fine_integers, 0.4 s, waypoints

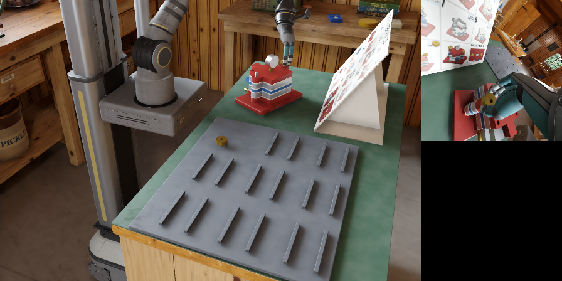R 463 174 124, 0 -1 -100, 30 -95 1, 22, tips 13 22 104, 18 56 105, 3 58 105. Base. Camera 728 -1112 657, -32 77 -55, 92 38 -1
46336,17390,12358,30999,4750,17,2228,1308,2188,10409,1778,5580,10530,334,5773,10514,0,0,0

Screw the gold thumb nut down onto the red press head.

46298,17439,12429,31051,4574,-49,2460,1290,2047,10423,1790,5767,10569,305,5974,10551,1,6,1
